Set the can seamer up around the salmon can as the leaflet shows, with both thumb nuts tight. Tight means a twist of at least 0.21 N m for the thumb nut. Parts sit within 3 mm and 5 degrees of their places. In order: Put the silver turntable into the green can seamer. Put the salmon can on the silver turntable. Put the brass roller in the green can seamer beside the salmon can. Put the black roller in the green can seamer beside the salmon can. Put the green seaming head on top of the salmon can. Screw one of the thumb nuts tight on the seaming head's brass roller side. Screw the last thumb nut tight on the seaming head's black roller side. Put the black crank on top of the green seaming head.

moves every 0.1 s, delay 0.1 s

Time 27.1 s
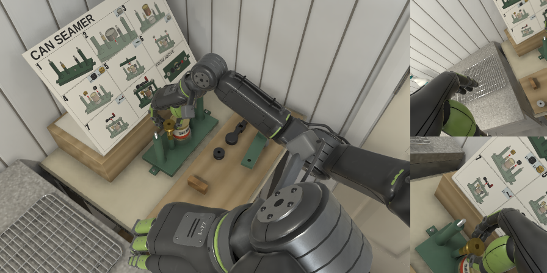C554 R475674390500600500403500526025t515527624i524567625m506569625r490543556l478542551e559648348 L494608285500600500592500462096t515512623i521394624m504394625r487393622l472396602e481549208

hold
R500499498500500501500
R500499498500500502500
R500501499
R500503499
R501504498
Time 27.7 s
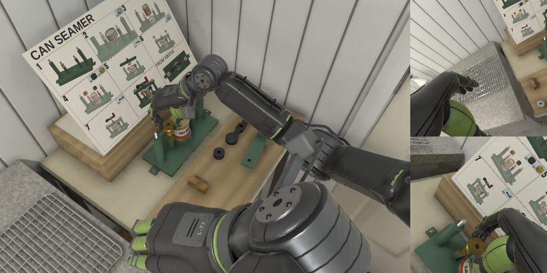C554 R474675390499600500403499526025t515527624i524567625m506569625r490543556l478542551e560648348 L494608285500600500592500462096t515512623i521394624m504394625r487393622l472396602e480549208

R501503498
R501503499
R500504499
R500504498
R501504498
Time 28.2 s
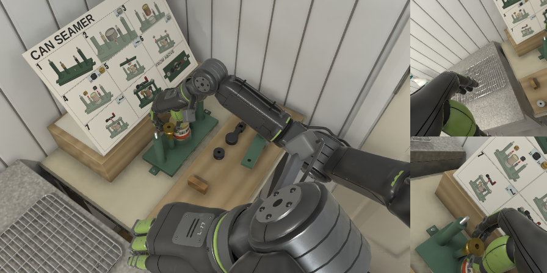C554 R474678390499600500403499526026t516527624i524567625m506569625r490543556l478542551e560649347 L494608285500600500592500462096t515512623i521394624m504394625r487393622l472396602e480549208

R501503499
R501503499
R500503499
R500503499
hold
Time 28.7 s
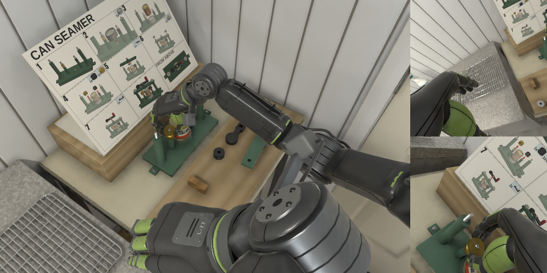C554 R474681390499600500403499526026t516527624i524567625m506569624r490543556l478542551e560650346 L494608285500600500592500462096t515512623i521394624m504394625r487393622l472396602e480549208

R501501498
hold
hold
R501500499t501511497i499493498m500497499
R500499499t500504500i500498500m500499500
Rt500499500i500501500m500501500
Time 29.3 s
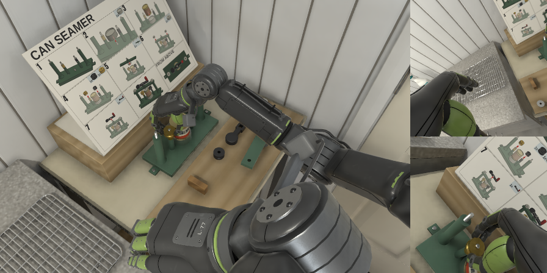C554 R474681390499600500403499526026t516527624i524567625m506569624r490543556l478542551e560650346 L494608285500600500592500462096t515512623i521394624m504394625r487393622l472396602e480549208

R501497498500501500500t500497500i500503500m500503500
R503486498500504500500t500496500i500505500m500505500
R507476498500507500500t500494500i500507500m500506500r500498504l501498502
R520477495500511500500t500496500i500504500m500503501r500499504l500499502
R535486492500514499500m500500501r500498507l501498505e524513495
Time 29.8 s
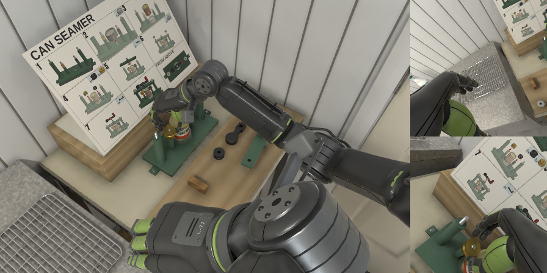C554 R478674390499600500407499536039t515520624i524574626m506575625r490541559l478540553e564651347 L494608285500600500592500462096t515512623i521394624m504394625r487393622l472396602e481549208

R545493491500515499500l500500504
R548497490499515499500r500500504l500499503
R543504491499516499500r500500502l500500502
R537511492499516499500r500500502l500500502
R530523493499516499500
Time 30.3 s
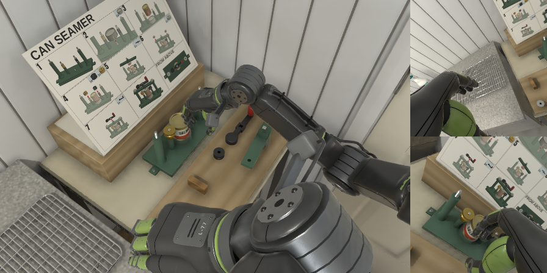C554 R500673386499600500420499560039t515520624i524574626m506574626r490541564l478540557e582660341 L494608285500600500592500462096t515512623i521394624m504394625r487393622l472396602e480549208

R525533494500515499500r500500502
R516533496500513499500r500500501l501500501
R507525498500509500500
R502514498500504500500
Rl500499501
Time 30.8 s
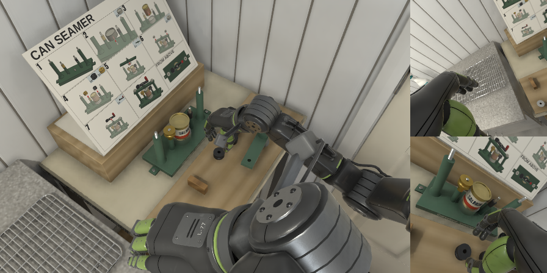C554 R509689384499600499435500576039t515520624i524574626m506574626r490540566l479540559e588666332 L494608285500600500592500462096t515512623i521394624m504394625r487393622l472396602e480549208

hold
hold
R500509499501500499500
R500519499
R500523499
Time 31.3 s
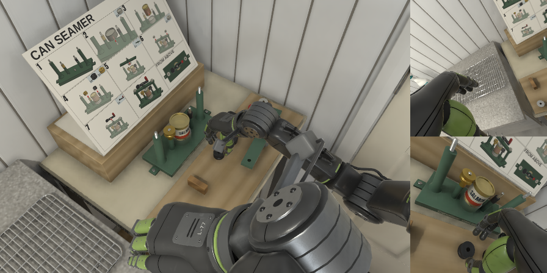C554 R509693384501600500436501576039t515520624i524574626m506574626r490540566l479539560e588666331 L494608285500600500592500462096t515512623i521394624m504394625r487393622l472396602e480549208

R500519499
R500510499
hold
R501499499
hold
Rt500505500i500494500m500494500
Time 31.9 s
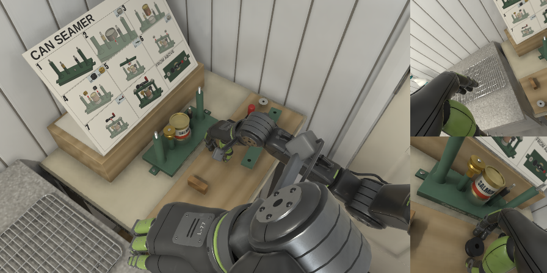C554 R509699385501600500436500576039t515520624i524574626m506574626r490540566l479539560e589667329 L494608285500600500592500462096t515512623i521394624m504394625r487393622l472396602e480549208

hold
Ri500494500m500494500
Rt500504500i500494500
Rt500504500i500494500m500500499
Rt500502499i500498499m500497499
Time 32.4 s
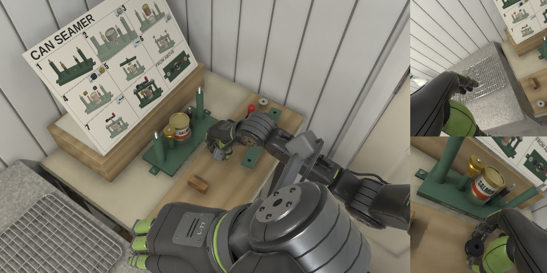C554 R509699385501600500436500576028t515525625i524566626m506568626r490540566l479539560e589667329 L494608285500600500592500462096t515512623i521394624m504394625r487393622l472396602e480549208

Rt500507498i499496498m500495498r500500498l500500498
Rt501510497m500494498r500500497l501500497
Rt501510498i499496499
Ri499495499m500495499r500500497l501501497
Rr500500497
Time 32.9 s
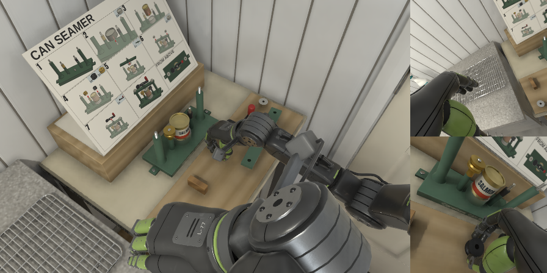C554 R509699385501600500436500576026t515526624i524566625m506567625r490540562l479539556e589667329 L494608285500600500592500462096t515512623i521394624m504394625r487393622l472396602e480549208

Rt500510498l500500498
R500496499r500500497l500500498
R500486498500498500500t501511498l500500498
R500474499500495500500m500494498r500501497l500501498
R498463503501492500500i499494499l500501498
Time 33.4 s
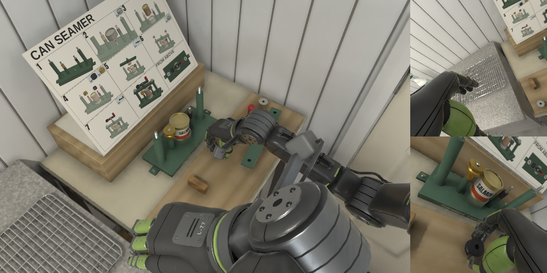C554 R509694384501600500433500574026t515526624i524566625m506567626r490540559l479540553e589666331 L494608285500600500592500462096t515512623i521394624m504394625r487393622l472396602e480549208

R494457508501490500500t501512497i499494498r499501498
R487459516500489500500t501513496i499493498m500493497r499501498l500501499
R481464523499488501500l500501499
R476473529500488501500r500501499
R474480532500489500500m500494498r500502499
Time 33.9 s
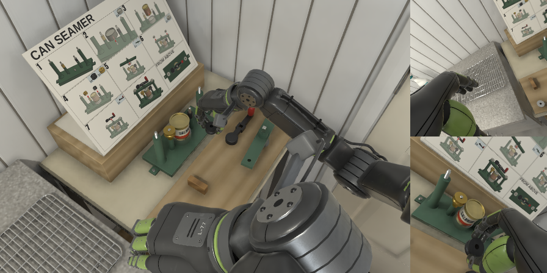C554 R498675397500600500418500557025t516526624i524566625m506566625r490542556l478542551e580656346 L494608285500600500592500462096t515512623i521394624m504394625r487393622l472396602e480549208

R473485533500490500500
R474488532501491501500
R482497523501492501500
R490506512501494501500
R496506504501497501500
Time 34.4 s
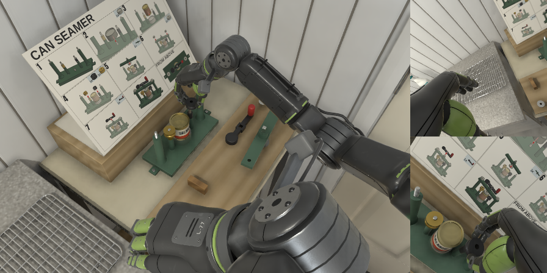C554 R488673409500600499410500544025t516526624i524566625m506566625r490543556l478542551e566644353 L494608285500600500592500462096t515512623i521394624m504394625r487393622l472396602e480549208

hold
hold
hold
hold
hold
R500500499501500500500
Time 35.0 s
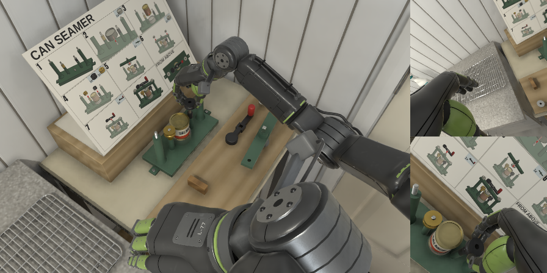C554 R488673409499600500410499544025t516526624i524566625m506566625r490543556l478542551e566644353 L494608285500600500592500462096t515512623i521394624m504394625r487393622l472396602e480549208

R499502499502500499500
R499503499503500498500
R499503499
R500503498
R501504498
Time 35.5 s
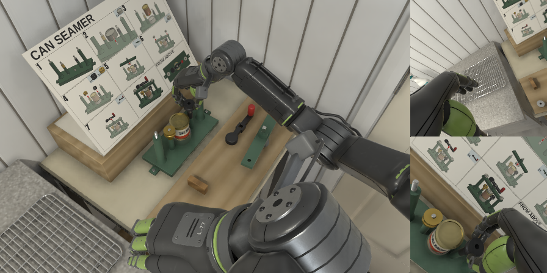C554 R487676410501600503410500544025t516526624i524566625m506566625r490543556l478542551e565645352 L494608285500600500592500462096t515512623i521394624m504394625r487393622l472396602e480549208

R501503499
R501503499
R500503498
R500503498
R501503499
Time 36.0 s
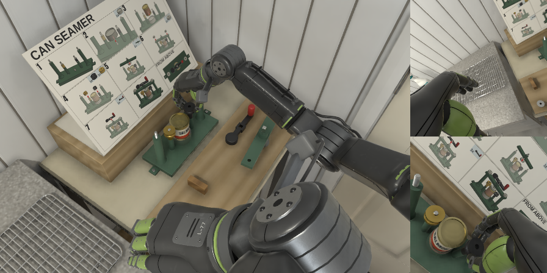C554 R487679410501600503410500544025t516526624i524566625m506566625r490543556l478542551e566646352 L494608285500600500592500462096t515512623i521394624m504394625r487393622l472396602e480549208

R501504499
R501504498
R501503498
R500502499
hold
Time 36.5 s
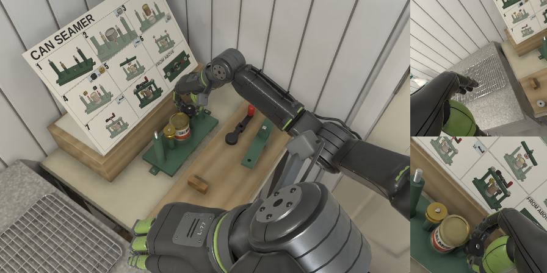C554 R487681410501600503410499544025t516526624i524566625m506566625r490543556l478542551e566647351 L494608285500600500592500462096t515512623i521394624m504394625r487393622l472396602e480549208

hold
hold
R501500499t500508498i499497499m500497499
R501499498t500501500i500499500m500499500
Rt500498500i500502500m500502500
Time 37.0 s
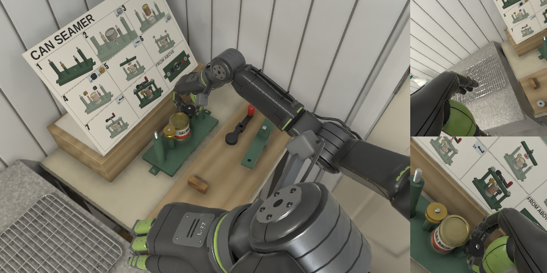C554 R487681410501600503410500544027t515525624i524566625m506567625r490543556l478542551e566647351 L494608285500600500592500462096t515512623i521394624m504394625r487393622l472396602e480549208

R501497499t500496500i500504500m500504500
R501487498t500496500i500505500m500505500
R504476497
R517473494499501501500t500499500i500504500m500503500r500498504l501498502
R531478490m500502500r500499503l501498505
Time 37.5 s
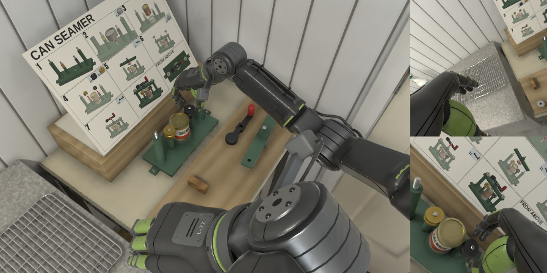C554 R490674409501600503410499544036t515521624i524572625m506572625r490543557l478541551e569646353 L494608285500600500592500462096t515512623i521394624m504394625r487393622l472396602e480549208

R541490487499501500500t500499500r500498507l500499504
R545501485r500499504l500499503e539514492
R546506485499501500500t500499501r500500504l500500502e539515488
R546507485r500500502
R546507485498500500500r500500502l500500502
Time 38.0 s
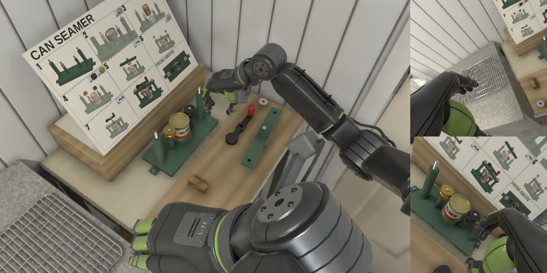C554 R514673402500600502411499546039t515519624i524573625m506573625r490541563l478540557e591653348 L494608285500600500592500462096t515512623i521394624m504394625r487393622l472396602e480549208

R546508485498500500500r500500502
R546508485499501500500r500500502l500500502
R544507485r500499501
R536505488499501499500r500499501l501500501
R526504492
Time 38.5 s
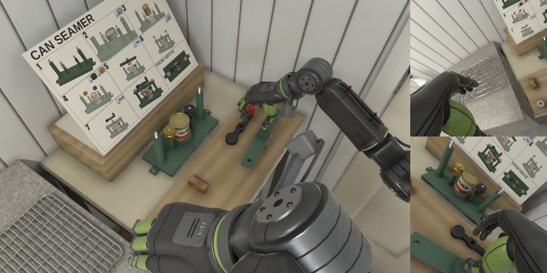C554 R537677395500600501412499547039t515520625i524573625m506573625r490540566l478539559e610657338 L494608285500600500592500462096t515512623i521394624m504394625r487393622l472396602e480549207

R513502495
hold
hold
hold
R501508500t500498500i500502500m500502500
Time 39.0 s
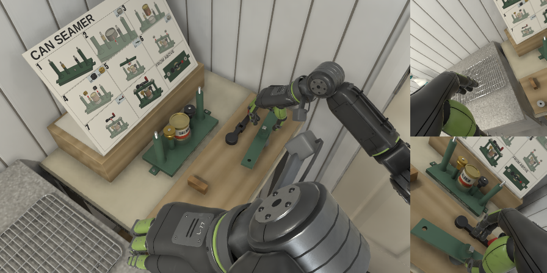C554 R540678394500600500412500547039t515520625i524573625m506573625r490540566l479539559e612657336 L494608285500600500592500462096t515512623i521394624m504394625r487393622l472396602e480550208

R502517501
R502523500t500499500
R501524499500500501500
R500522499
R500518499e496507493
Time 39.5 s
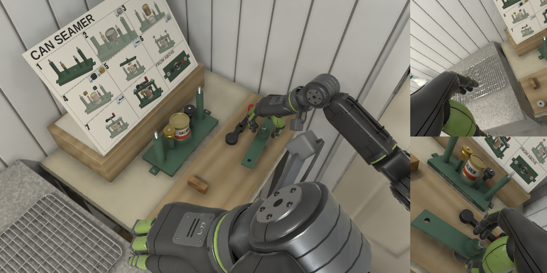C554 R540690395500600499412500547042t515518625i524575625m506575625r490540566l479539559e612660332 L494608285500600500592500462096t515512623i521394624m504394625r487393622l472396602e480549208

R500509499
hold
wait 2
Rt500506500i500495500m500495500
hold
Rt500506500m500495500
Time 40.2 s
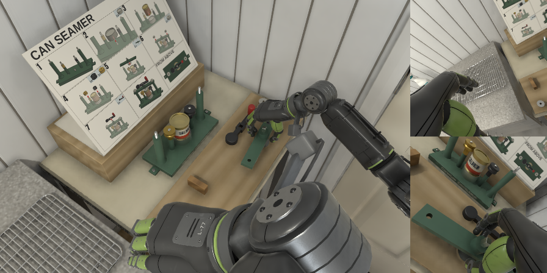C554 R540693395500600500412500547037t515521625i524573625m506573625r490540566l479539559e611661331 L494608285500600500592500462096t515512623i521394624m504394625r487393622l472396602e480550207

Rt500505500i500495500m500495500
Rt500505500i500501500m501500500
Rt501511497i499496499m500495498r500500499l500500499
Rt502522493i499490497m500490496r500500497l500500497
Rt503530488i498484496m499484494
Rt503529489r500500497l501500497
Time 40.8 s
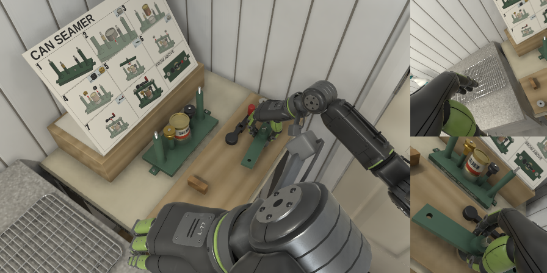C554 R540693395500600500412500547029t515527624i524570625m506570625r490540564l479539557e611661331 L494608285500600500592500462096t515512623i521394624m504394625r487393622l472396602e480550207

Rt503529489i498484496m499484494r500500497l501501498
Rr500500497l501501498
Rr500500497l500500498
R497492499
R490482500500501500500r500501497l500500498
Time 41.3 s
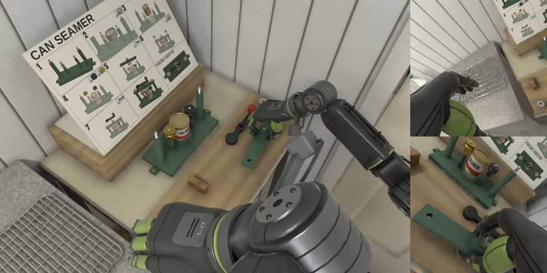C554 R540692395500600499412500547028t516527624i523570625m506570625r490540560l479540554e611661331 L494608285500600500592500462096t515512623i521394624m504394625r487393622l472396602e480550207

R477472501
R463468502501502500500
R454469503501503500500r500501498l500501499
R453470503
R453471503500502500500
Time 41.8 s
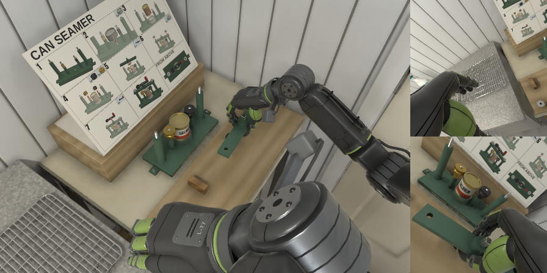C554 R520678397500600500414500550028t516527624i523570625m506570625r490541557l478541552e596657343 L494608285500600500592500462096t515512623i521394624m504394625r487393622l472396602e480550207

R453470503500502500500t502529489r499501499l500501499
R453471503500502500500e453487515
R453470503501503501500
R452471502501503501500
R452473502501503501500
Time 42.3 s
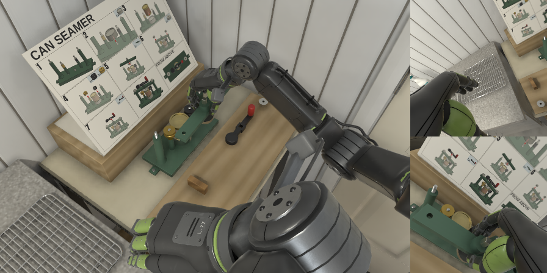C554 R494664399501600500416501555028t515527624i523570625m506570625r490542556l478542551e571649351 L494608285500600500592500462096t515512623i521394624m504394625r487393622l472396602e480549207

R460485502
R476503501501501500500
R490511499501501500500
R497506498
hold
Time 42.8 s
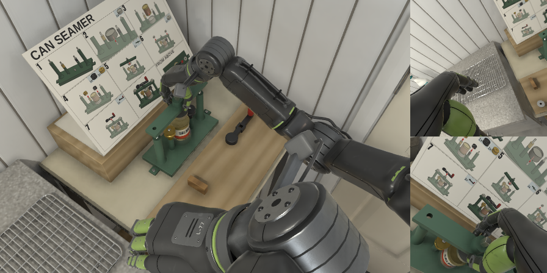C554 R481665400501600500418501557028t515527624i523570625m506570625r490542556l478542551e560646350 L494608285500600500592500462096t515512623i521394624m504394625r487393622l472396602e481549208

R501497499500500501500
hold
hold
R501497498500500501500
R502498499499500502500
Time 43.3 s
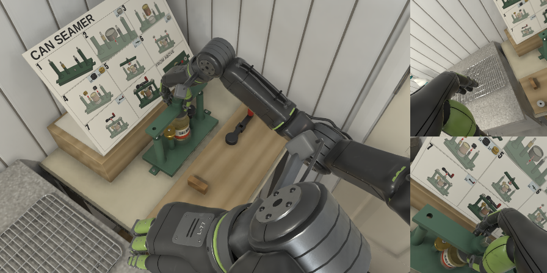C554 R481665400500600500418500557028t515527624i523570625m506570625r490542556l478542551e561646350 L494608285500600500592500462096t515512623i521394624m504394625r487393622l472396602e480549207

R502499500499500502500
R501501499
R500502498
R500503498
R501502498
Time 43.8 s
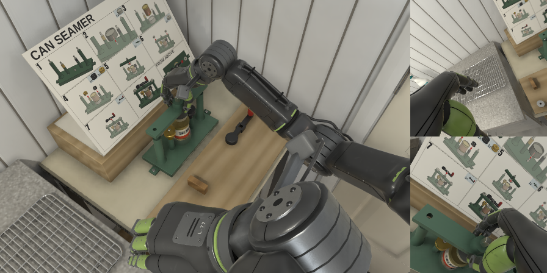C554 R481667400498600499418499557028t515527624i523570625m506570625r490542556l478542551e562647350 L494608285500600500592500462096t515512623i521394624m504394625r487393622l472396602e480549208

R501502498
R501502499
R501503499
R500503498
R500502498
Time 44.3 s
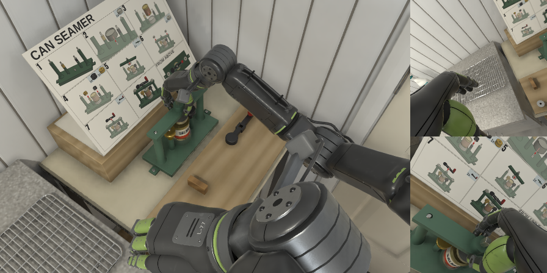C554 R481670400498600499418499557028t515527624i523570625m506570625r490542556l478542551e562648349 L494608285500600500592500462096t515512623i521394624m504394625r487393622l472396602e480549208

R501502498
R501502498
R501501499
hold
hold
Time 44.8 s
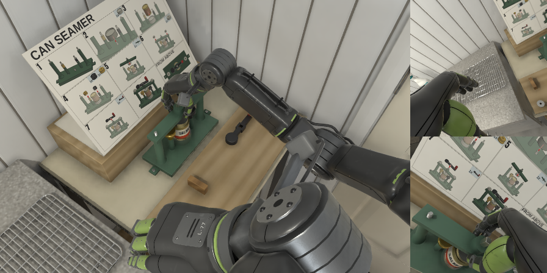C554 R481672400498600499418499557028t515527624i523570625m506570625r490542556l478542551e562649348 L494608285500600500592500462096t515512623i521394624m504394625r487393622l472396602e480549208

hold
Rt500515496i499492498m500492498
R500498498t500501500i500500501m500500501
Rt500498500i500502500m500502500
R501496498t500496500i500504500m500504500
R501486498t500492499i500507499m500507499r500499502l500499501
R501472499t500493500r500498506l501497503
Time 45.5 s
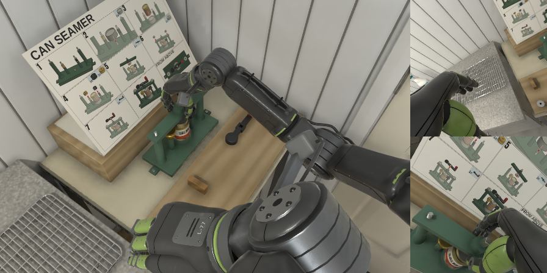C554 R481670400498600499418499557038t515522624i523574625m506574625r490542556l478542551e562648349 L494608285500600500592500462096t515512623i521394624m504394625r487393622l472396602e480549208

R501459498t500496500i500501500m500501500r500499505l500499504
R501455493499499500500l500499503
R503471478500498500500r500500502l500501504
R505492462500497500500r500500502l501499504
R506509454500496499500r500500502l501499504
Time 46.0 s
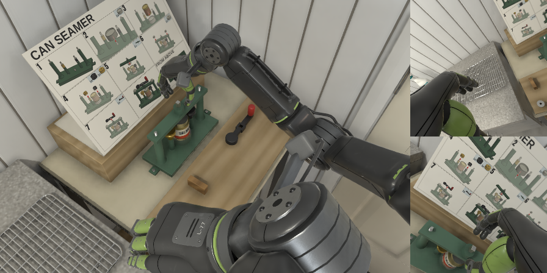C554 R482654391498600499416499554043t515517624i523576625m506576625r490541562l478540557e561646350 L494608285500600500592500462096t515512623i521394624m504394625r487393622l472396602e480549208

R507517453500496499500r500500502
R507521451499496499500r500500502
R506520452499496500500r500500502
R506520452500496500500r500500502
R507520452500496499500
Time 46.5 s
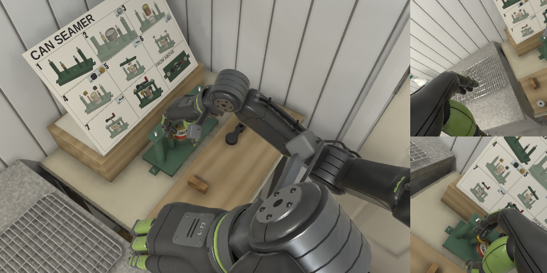C554 R486665366498600499412499548043t515517624i523575625m506575625r490540565l479539559e570658341 L494608285500600500592500462096t515512623i521394624m504394625r487393622l472396602e480549208

R507520453500496499500
R506520453500496500500
R506520452499495500500
R506519453500496499500
R506520453500496499500
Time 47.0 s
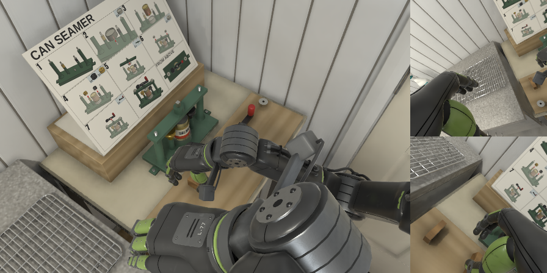C554 R489677341499600499409500541043t515517624i523575625m506575625r490540566l479539559e577667330 L494608285500600500592500462096t515512623i521394624m504394625r487393622l472396602e480549208

R506520452500496500500
R506520453500496500500
R506518455500496500500
R505515463500497500500
R504511473500498500500
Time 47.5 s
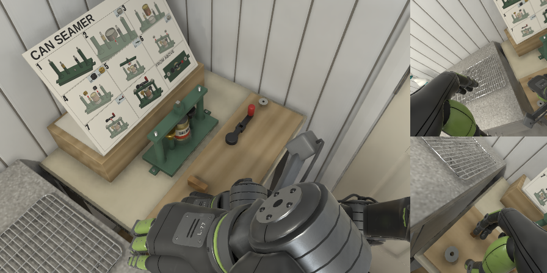C554 R492687317499600500406500535043t515517624i523575625m506575625r490540566l479539559e583673318 L494608285500600500592500462096t515512623i521394624m504394625r487393622l472396602e481549208

R503506485
hold
R500499499
hold
hold
